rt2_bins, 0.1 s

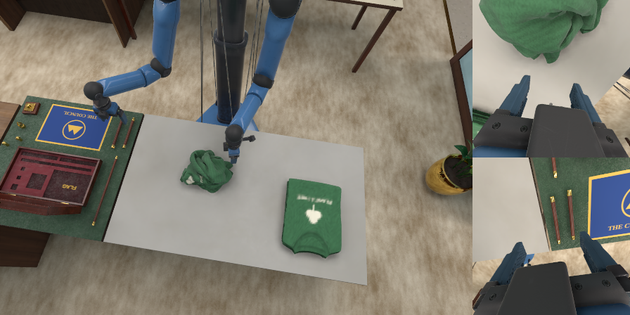R 403 -484 227, 0 0 -100, 0 -100 0, 94. L 462 97 148, -1 0 -100, -97 -23 1, 70. Base. Camera 997 134 1396, -39 -1 -92, -13 99 4

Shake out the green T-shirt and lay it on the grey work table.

0 128 128 128 128 128 128 0 128 132 119 128 128 117 65 128 128 128
